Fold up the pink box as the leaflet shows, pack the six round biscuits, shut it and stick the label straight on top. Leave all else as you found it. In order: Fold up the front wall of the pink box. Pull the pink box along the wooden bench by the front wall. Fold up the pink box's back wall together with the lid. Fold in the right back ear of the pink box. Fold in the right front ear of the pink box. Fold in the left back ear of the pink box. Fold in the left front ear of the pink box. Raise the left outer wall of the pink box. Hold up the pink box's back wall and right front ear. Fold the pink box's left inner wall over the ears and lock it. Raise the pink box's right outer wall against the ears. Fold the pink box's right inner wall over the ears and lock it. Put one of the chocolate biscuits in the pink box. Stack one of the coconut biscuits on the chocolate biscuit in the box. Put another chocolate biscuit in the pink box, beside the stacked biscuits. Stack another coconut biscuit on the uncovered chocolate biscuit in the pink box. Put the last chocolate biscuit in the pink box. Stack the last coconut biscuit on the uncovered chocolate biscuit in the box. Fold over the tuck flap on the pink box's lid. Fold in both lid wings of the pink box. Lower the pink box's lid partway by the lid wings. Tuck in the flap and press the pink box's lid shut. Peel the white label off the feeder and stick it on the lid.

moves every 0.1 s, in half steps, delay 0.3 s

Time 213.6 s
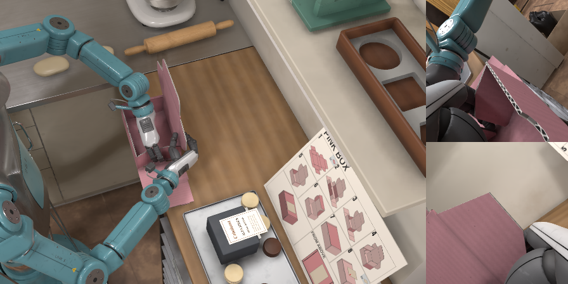C555 R495828486479507598598496521012t515531624i522558626m504558625e439825377 L476849486520598505468501595050t515486624i521422625m504420626e402788545

Rt500497500m500508500
hold
hold
Li500495500m500501499
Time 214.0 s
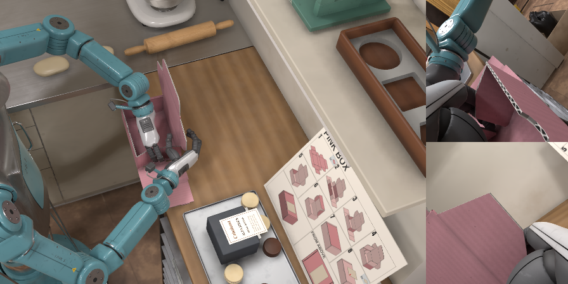C555 R496828486479507598598496521048t515514624i521578625m504576625e439825377 L475849486520598505468501595050t515486624i521422626m504420626e402788545

hold
R503502501
hold
hold
R502502499 Li501495500
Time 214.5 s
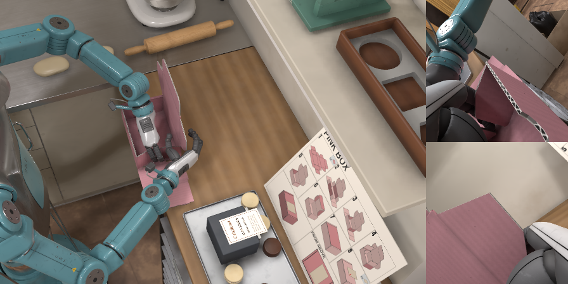C555 R496828486479507598598496521049t515515624i521579625m504579625e439825377 L475849486520598505468501595050t515486624i521421625m504421625e402788545

Lm500501500
R504502498500502500500
R509500485500504500500
R516500471500508500500 Li500496501
R519500463500510500500e512490462
R518496461502510499500e518482457
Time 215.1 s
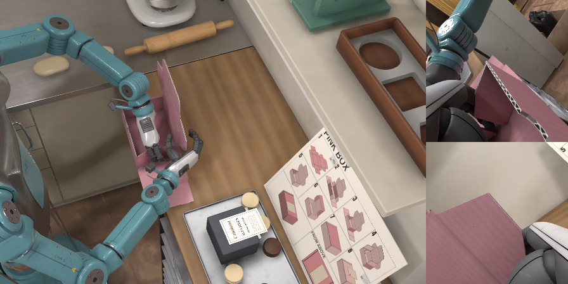C555 R496829485481506598598496520049t515515624i521579625m504579625e439825376 L476849486520598506467501595050t515486624i521420625m504421625e402788545

R513496461502514499500
R510500458500520500500e529464446
R507502456498524501500
R507502447498528501500 Lm500500501
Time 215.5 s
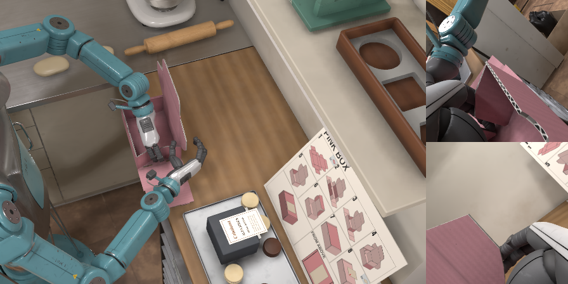C555 R500828477489506599599496511049t515515624i521579625m504579625e443822367 L476849486520598505468501595050t515486624i521421625m504421625e402788545

R504502446497528499500
R495498459490516487500
R482496475482504475500
R477496484478500470500
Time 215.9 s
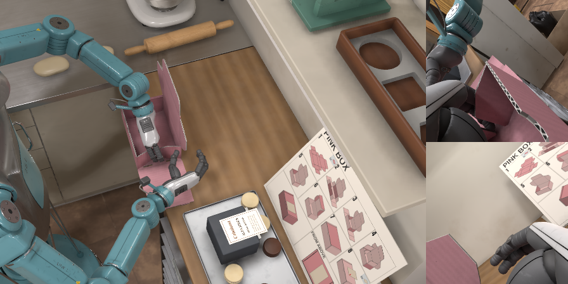C555 R502828466510508599599495490049t515515624i521579625m504579625e446816357 L476849486520598505468501595050t515486624i521421625m504421626e402788545

R476498485475498469500 Lm500501499
R477498484475498469500 Li500495501
R477500482476498471500
R477500484476498471500
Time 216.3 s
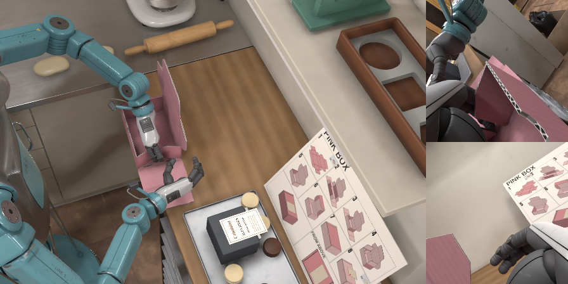C555 R498828462513520597597475492049t515515624i521579625m504579625e445814351 L476849486520598505468501595050t515486624i521421625m504421626e402788545

R477502484474498472500
R477502484474498470500
R476502485475498469500
R476504485476498471500
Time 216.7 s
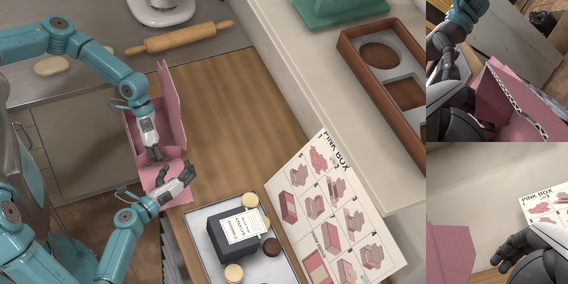C555 R492828457518535592588452501049t515515624i521579625m504579625e445810346 L475849486520598505468501595050t515486624i521421626m504421625e402788545

R474506485476498471500
R474506485476498471500
R474506485476498471500
R476508485475498469500
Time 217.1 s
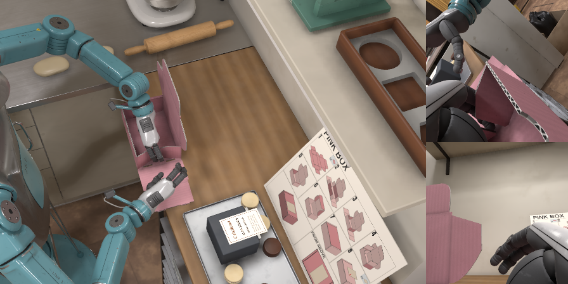C555 R488829454525545586577437510049t515515624i521579625m504579625e445808342 L475849486520598505468501595050t515486624i521421626m504421625e402788545

R476510486474498470500
R478510486474498472500
R476510486476498471500 Lm499500500
R476514486476498471500 Lm499500500
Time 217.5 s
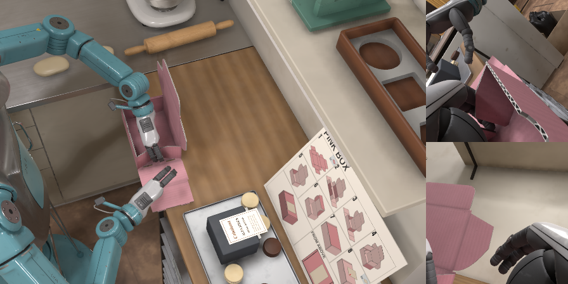C555 R482831450537554576559423525049t515515624i521579625m504579625e444806338 L475849486520598505468501595050t515486624i521421626m504421625e402788545

R476514486476498471500 Li501495500m500499500
R477514488474498472500 Lm501500500
R477516488474498470500
R477518488475498469500
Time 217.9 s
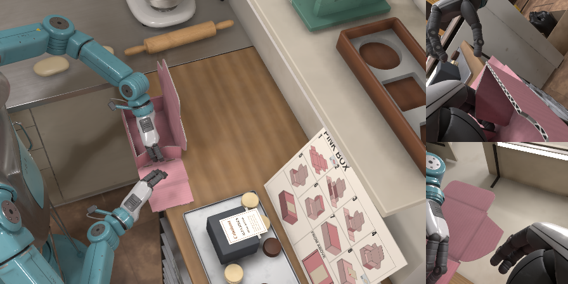C555 R477834447548557567541418540049t515515624i521579625m504579625e442805336 L475849486520598505468501595050t515486624i521421625m504420625e402788545

R479518487476498471500
R480520489476498471500
R480522489476498471500 Lm500501500
R480524489476498471500
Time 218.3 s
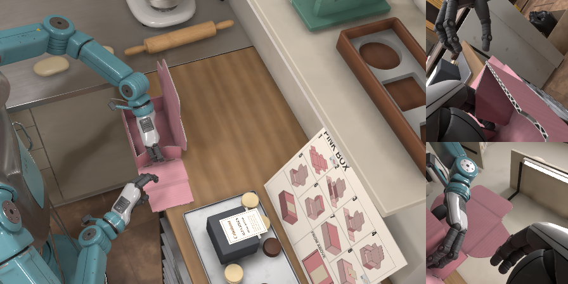C555 R473837444558557559525419553049t515515624i521579625m504579625e441804334 L476849486520598505467501595051t515486624i521421625m504420625e402788545

R483524490474498472500 Li500495500
R483526492474498470500 Lm499501500
R483528492475498469500e500506504 Li500495501
R486528493476500471500
